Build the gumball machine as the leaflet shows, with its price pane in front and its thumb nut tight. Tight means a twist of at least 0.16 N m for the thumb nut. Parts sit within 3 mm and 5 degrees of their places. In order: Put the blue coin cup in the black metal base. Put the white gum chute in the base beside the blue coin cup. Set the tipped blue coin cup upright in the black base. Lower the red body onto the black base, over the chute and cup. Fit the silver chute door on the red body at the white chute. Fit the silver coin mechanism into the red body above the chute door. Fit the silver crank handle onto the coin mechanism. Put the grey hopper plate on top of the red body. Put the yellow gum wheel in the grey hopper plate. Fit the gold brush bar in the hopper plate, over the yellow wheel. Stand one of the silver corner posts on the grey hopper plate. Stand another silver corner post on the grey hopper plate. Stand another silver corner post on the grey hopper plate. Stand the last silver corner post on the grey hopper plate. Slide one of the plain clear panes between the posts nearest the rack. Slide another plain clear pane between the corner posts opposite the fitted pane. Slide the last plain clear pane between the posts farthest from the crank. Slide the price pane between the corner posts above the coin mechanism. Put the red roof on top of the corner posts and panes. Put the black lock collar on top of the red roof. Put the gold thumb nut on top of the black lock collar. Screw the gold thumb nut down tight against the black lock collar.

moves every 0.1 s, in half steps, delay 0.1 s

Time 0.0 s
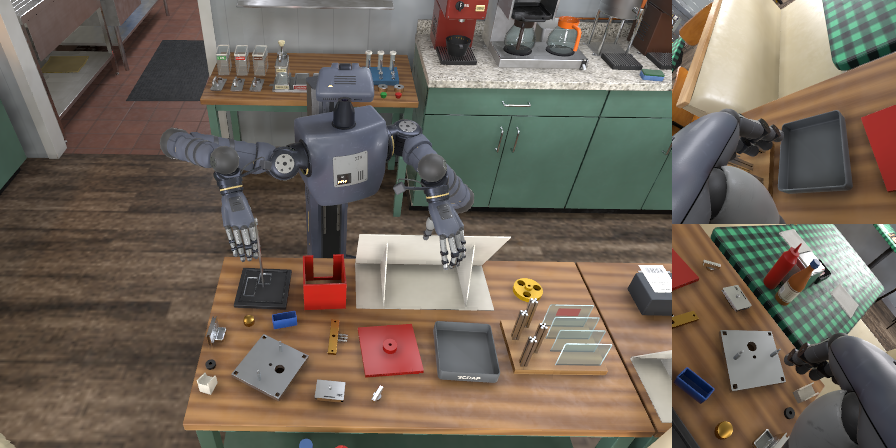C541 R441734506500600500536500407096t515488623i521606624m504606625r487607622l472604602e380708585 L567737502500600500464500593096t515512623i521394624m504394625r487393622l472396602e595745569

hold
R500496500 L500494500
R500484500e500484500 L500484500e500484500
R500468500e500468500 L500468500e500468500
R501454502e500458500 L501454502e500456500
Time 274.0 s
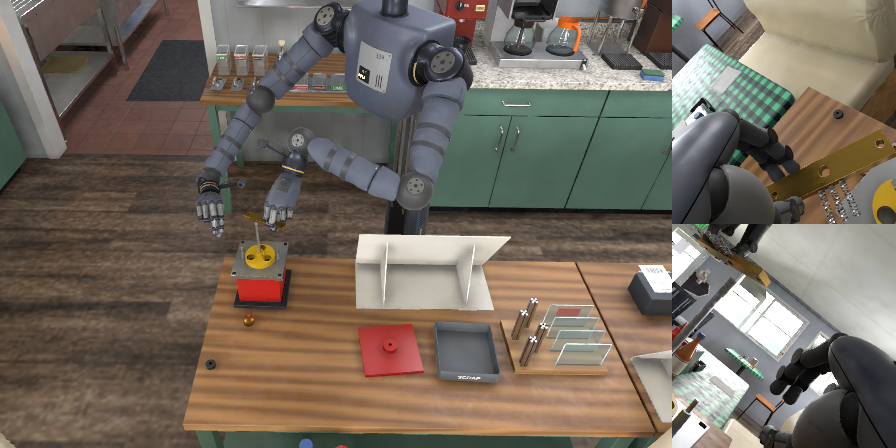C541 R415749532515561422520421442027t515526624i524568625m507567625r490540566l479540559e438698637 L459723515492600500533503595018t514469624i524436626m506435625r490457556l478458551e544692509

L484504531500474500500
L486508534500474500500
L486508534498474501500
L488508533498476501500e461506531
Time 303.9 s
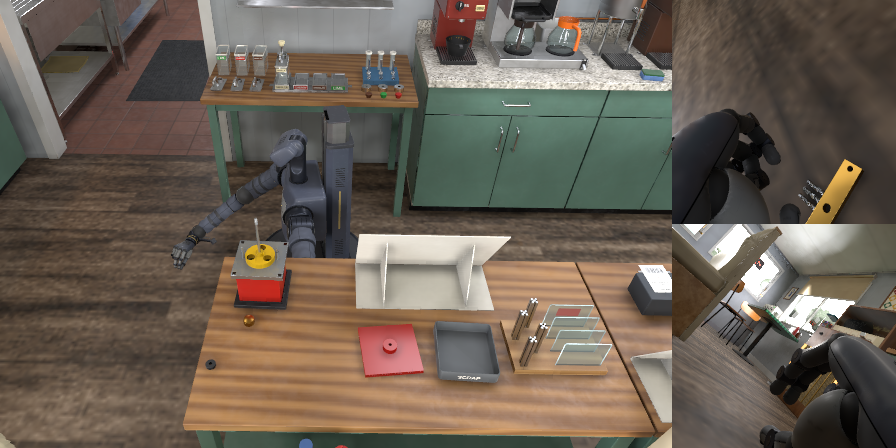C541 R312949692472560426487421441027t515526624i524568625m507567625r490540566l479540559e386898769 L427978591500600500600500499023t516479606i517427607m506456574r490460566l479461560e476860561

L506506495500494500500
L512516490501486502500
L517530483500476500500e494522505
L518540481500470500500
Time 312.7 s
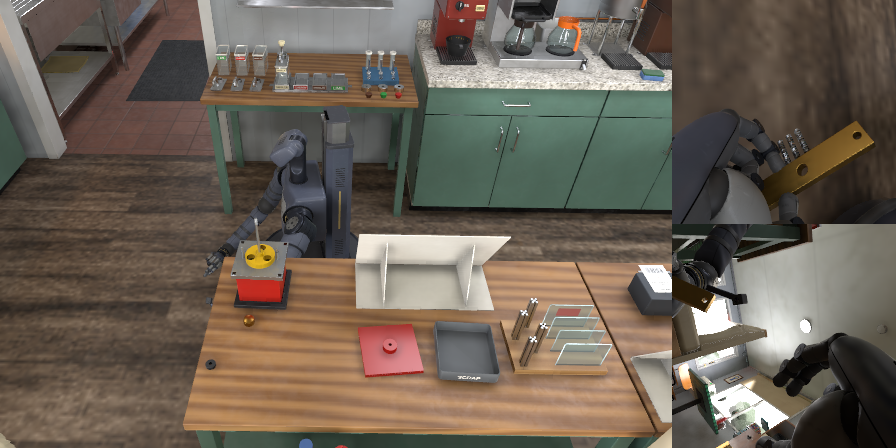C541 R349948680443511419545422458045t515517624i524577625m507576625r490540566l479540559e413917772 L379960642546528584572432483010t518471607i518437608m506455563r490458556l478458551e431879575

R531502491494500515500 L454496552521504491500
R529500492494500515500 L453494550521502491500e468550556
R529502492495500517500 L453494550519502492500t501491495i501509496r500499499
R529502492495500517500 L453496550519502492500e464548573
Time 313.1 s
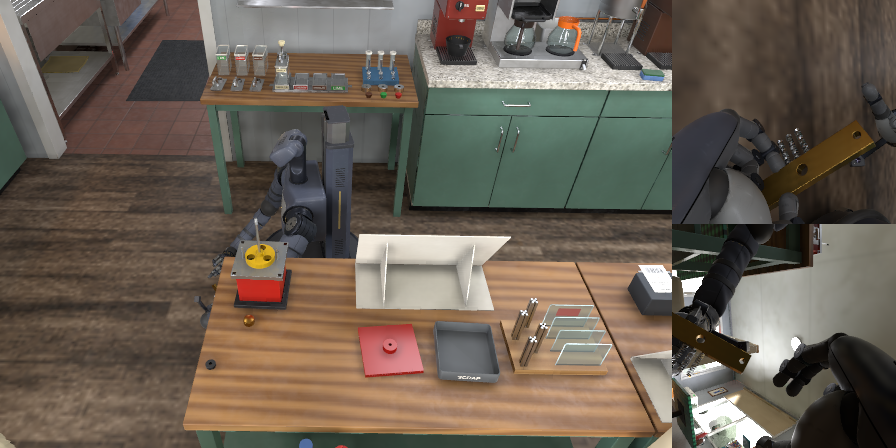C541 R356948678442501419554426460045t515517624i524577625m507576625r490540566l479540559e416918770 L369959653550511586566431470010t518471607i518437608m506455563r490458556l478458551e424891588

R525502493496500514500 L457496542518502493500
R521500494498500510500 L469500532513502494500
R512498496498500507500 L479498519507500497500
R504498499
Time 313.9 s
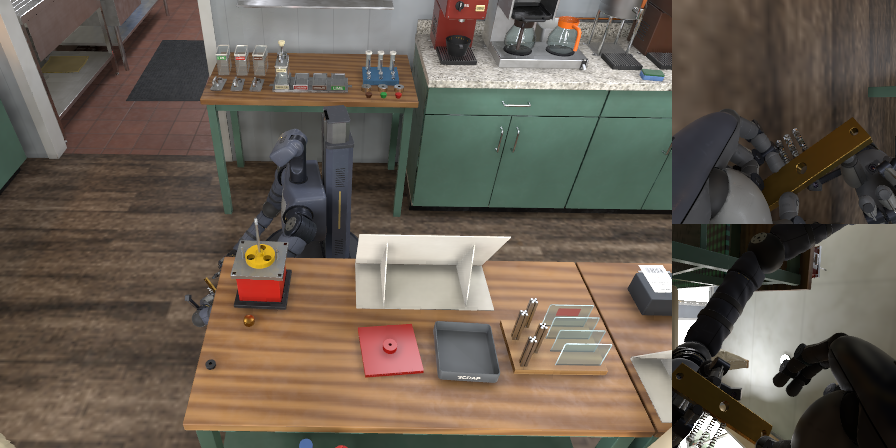C541 R361947676442494419560430462045t515517624i524577625m507576625r490540566l479540559e418919768 L362958661551500586563432462010t518471607i518436608m506455563r490457556l478458551e417896600

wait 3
R497500500
hold
R500500500
hold
R500500500
R495500494500500497500
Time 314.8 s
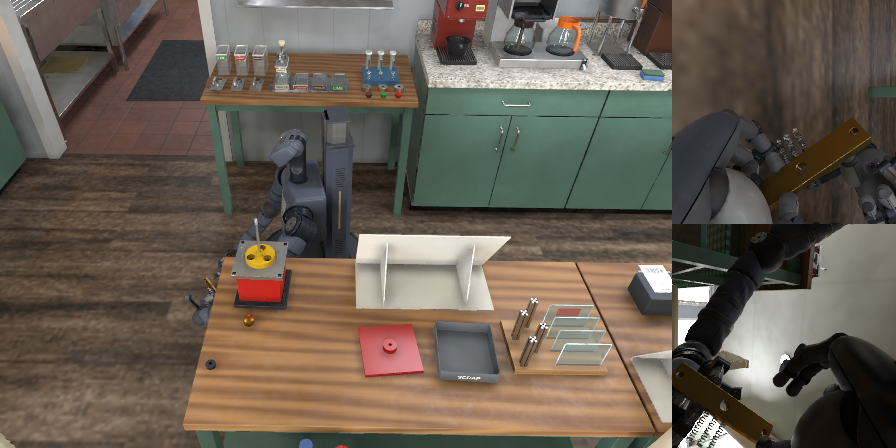C541 R360948676442494419560430462045t515517624i524577625m507576625r490540566l479540559e418919768 L362958661551500586563432462010t518471607i518436608m506455563r490457556l478458551e417896600

R490500488
R486500483502500496500
R484500480501498494500
R482498478501498494500 Lt499491495
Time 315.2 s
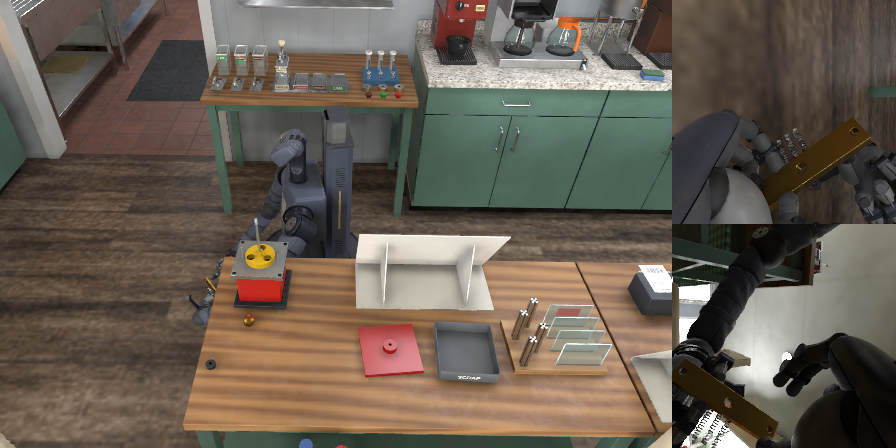C541 R358948673442496419558429462045t515517624i524577625m507576625r490540566l479540559e415919764 L362958661551500586563432462010t518471607i518436608m506455563r490457556l478458551e417896600

R484500477501498494500
R484500474
R483498475
R487498480
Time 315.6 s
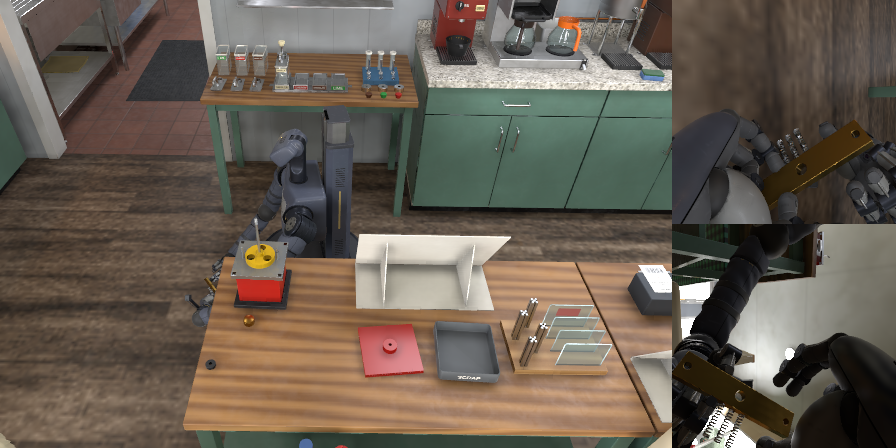C541 R354948668443498418557427463045t515517624i524577625m507576625r490540566l479540559e412918758 L362958661551500586563432462010t517470606i518436608m506455563r490457556l478458551e417896600

R490500488
hold
hold
hold
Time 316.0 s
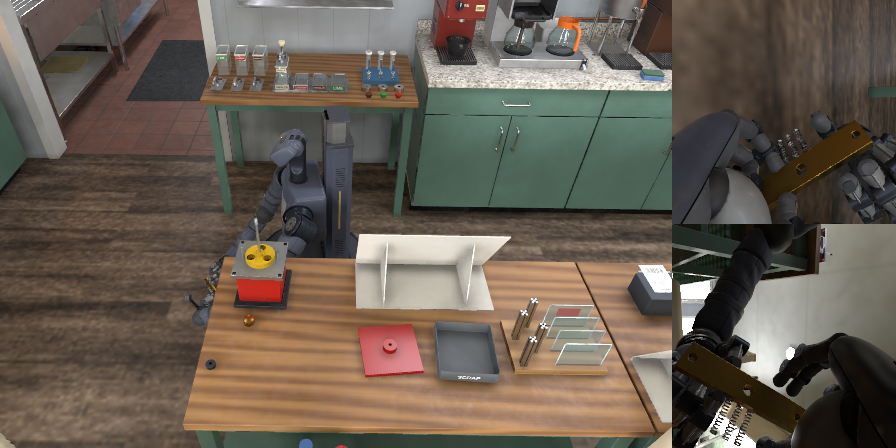C541 R352948666443498418557427463045t515517624i524577625m507576625r490540566l479540559e411918756 L362958661551500586563432462010t517470606i518436608m506455563r490457556l478458551e417896600

R503498500504502502500
R504496502505502503500t500505500i500496500m500496500
R504498502504502502500t500506500i500495500m500495500
Rt500506500i500495500m500495500
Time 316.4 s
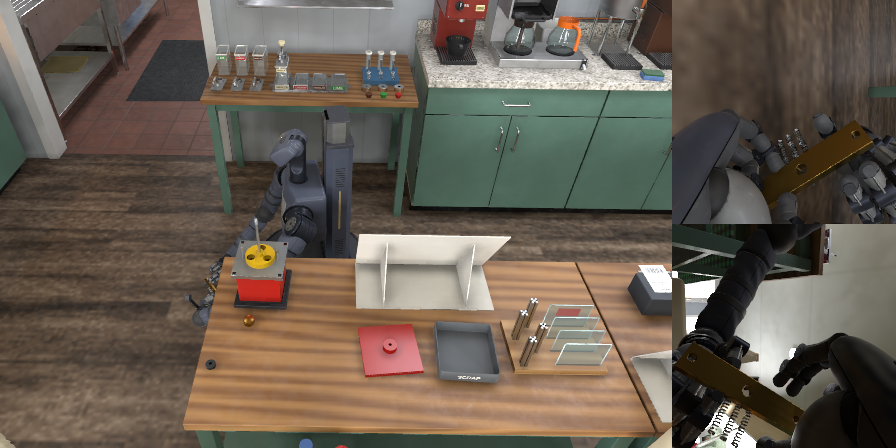C541 R353947666442499418557429460041t515519624i524575625m507575625r490540566l479540559e412918759 L362958661551500586563432462010t517470606i518436608m506455563r490457556l478458551e417896600

Rt500505500i500495500m500495500
Rt500504500i500495500m500495500
Rt500504500i500495500m500495500
Rt500504500i500495500m500495500
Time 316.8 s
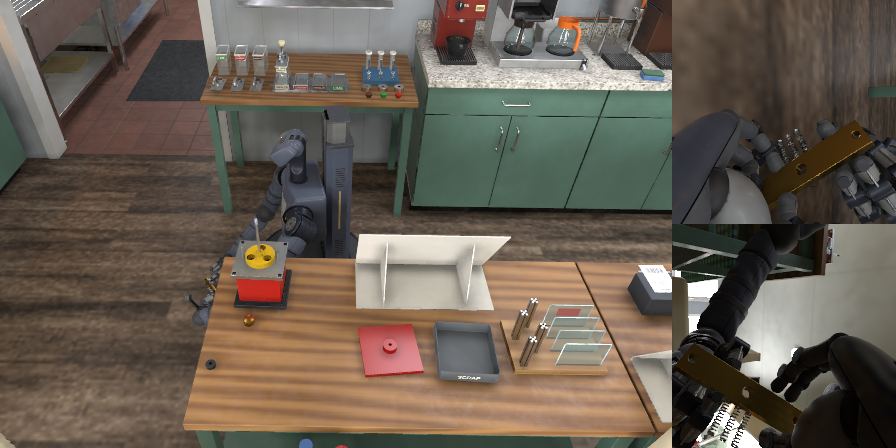C541 R353947666442500419557429459028t515525625i524569625m507568625r490540566l479540559e412918759 L362958661551500586563432462010t517470606i518436608m506455563r490457556l478458551e417896600

Rt500504500i500495500m500495500
Rt500505500i500495500m500495500
Rt499500500i500494500m499500500
Rt500507498i499497499m500497498
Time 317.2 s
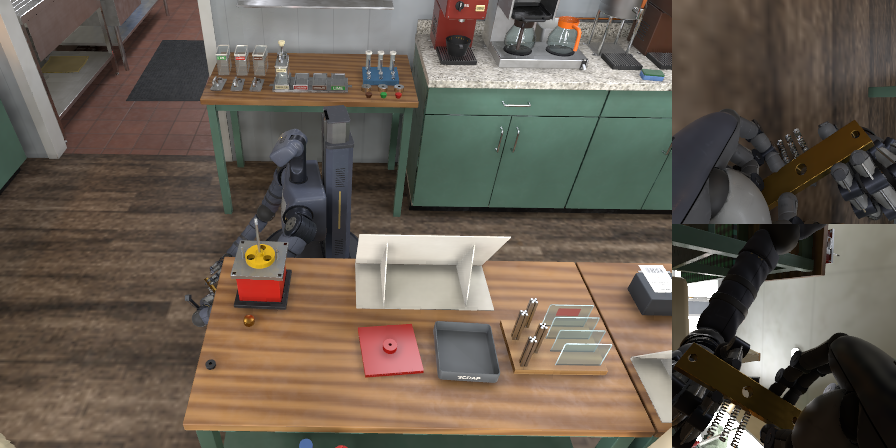C541 R353947666442500419557429459022t515527625i524564626m507564626r490540566l479540559e412918759 L362958661551500586563432462010t517470606i518436608m506455563r490457556l478458551e417896600

Rt501519494i498492497m499492496r500500498l500500498
Rt503530489i498487495m499486494r500500497
Rt503531487i498485494m499486494l501500497
Rm500485494r500500497
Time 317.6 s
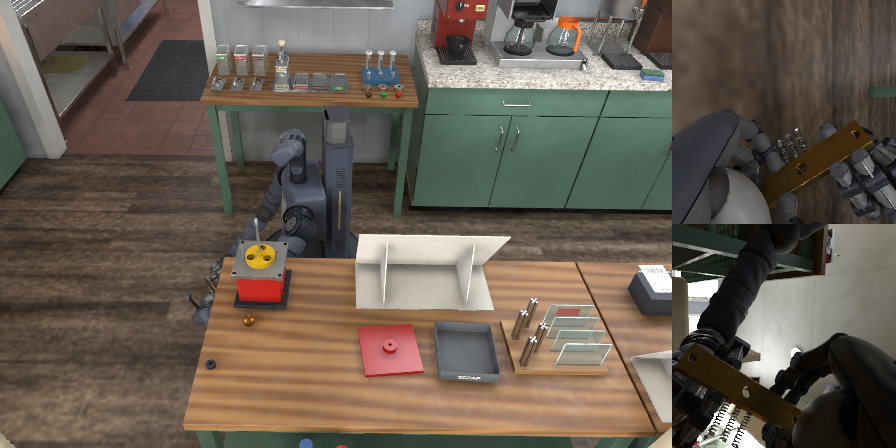C541 R353947666442500419557429459018t515530624i524563625m506563625r490540563l479540557e412918759 L362958661551500586563432462010t517470606i518436608m506455563r490457556l478458551e417896600

R500498500r500500497l501501498
Ri498485495l500501498
Rr500500497l500500498
Rl500500498
Lt500494497i501508497
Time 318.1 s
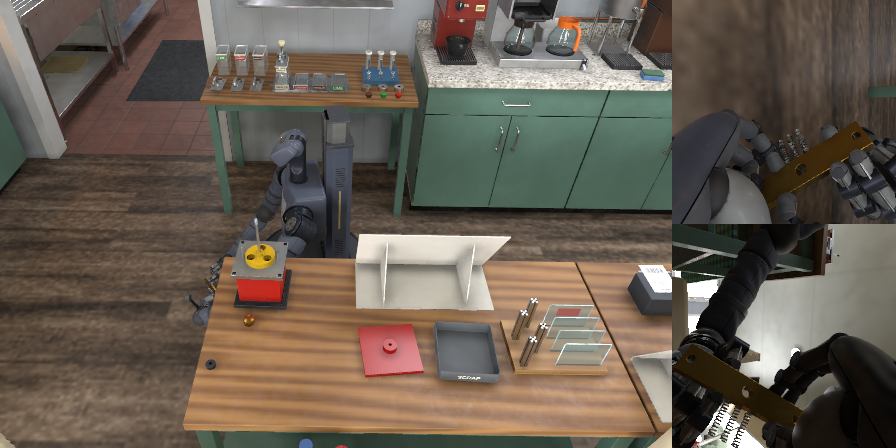C541 R353947666442500419557429460018t515530624i524563625m507563625r490540560l479540554e412918759 L362958661551500586563432462010t517470606i518436608m506455563r490457556l478458551e417896600

Rt504530488r500501498l500501498 Lt500498499i500503499
Lt500501500i500499500
Lt500503500i500498500
Rr500501498l500501499 Lt500504500i500497499
Lt500505501i500496499
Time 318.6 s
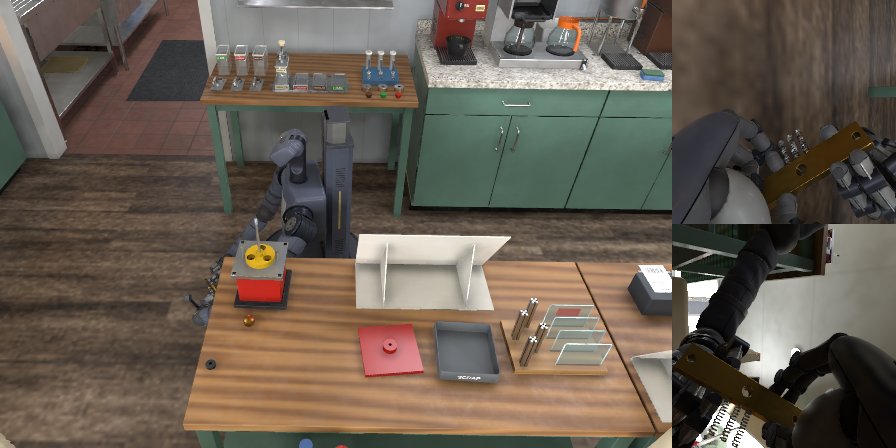C541 R353947666442500419557429459018t516530624i524563625m507563625r490541558l478541552e412918759 L362958661551500586563432462013t517472606i517434609m506455563r490457556l478458551e417896600

Lt499510501i499490499m500501505r500502504l500500503
Rr500502499 Lt499508501m500502507r500501503l500501503
Lt499505499m500501509r500502507l501502506
Lm500500506r500501504l500501504
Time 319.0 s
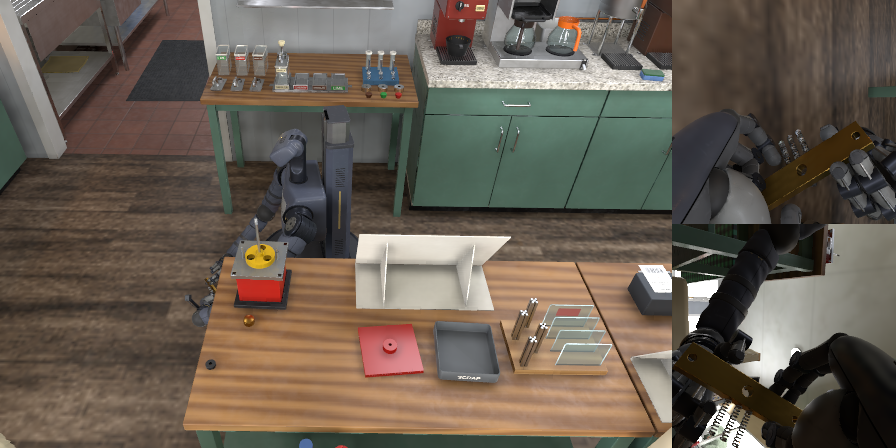C541 R353947666442500419557429459018t516530624i524563625m507563625r490542556l478542551e412918759 L362958661551500586563432462026t516482607i517425608m506457568r490459559l478459553e417896600

Lm500499504l500500503
Lr500500502l500500502
Lr500500502
Lm500500501r500500502
Lr500500502l500500501
